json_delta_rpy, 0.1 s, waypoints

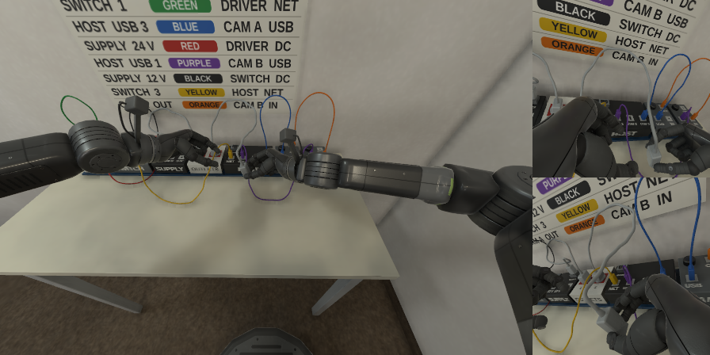R 544 52 119, 1 84 -55, 100 -3 -3, 20, tips 15 27 124, 24 62 126, 6 61 125, -10 43 56, -22 41 51. L 539 139 177, 7 -78 -62, -100 -10 1, 26, tips 15 -18 124, 15 -75 125, 7 -44 74, -10 -41 66, -21 -39 60. Base. Head 0 35. Camera 164 1 466, 71 0 -70, 0 -100 0

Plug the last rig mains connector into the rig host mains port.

{"right": {"position": {"x": -0.2, "y": -0.9, "z": 0.6}, "rotation": {"roll": -0.7, "pitch": -0.3, "yaw": 0.1}, "grip": 0.05, "thumb": {"thumb_x": 1.4, "thumb_y": 16.7, "thumb_z": -4.8}, "index": {"index_x": -1.6, "index_y": -8.4, "index_z": -3.2}, "middle": {"middle_x": 0.3, "middle_y": -6.6, "middle_z": -2.6}, "ring": {"ring_x": -0.3, "ring_y": -0.5, "ring_z": 0.2}, "little": {"little_x": 0.4, "little_y": 0.0, "little_z": 0.0}}, "left": {"position": {"x": 5.0, "y": -30.0, "z": -15.0}, "rotation": {"roll": -1.8, "pitch": -0.4, "yaw": -3.9}, "grip": 0.28, "thumb": {"thumb_x": 0.3, "thumb_y": 0.2, "thumb_z": 0.1}, "index": {"index_x": -0.3, "index_y": -1.4, "index_z": 0.1}, "middle": {"middle_x": 0.0, "middle_y": -0.1, "middle_z": -0.5}, "ring": {"ring_x": 0.0, "ring_y": -0.1, "ring_z": -1.0}, "little": {"little_x": 0.3, "little_y": 0.1, "little_z": 0.0}}, "base": {"forward": -0.1, "left": 0.3, "turn_left": 0.0}, "head": {"pan": 0.0, "tilt": -0.5}}
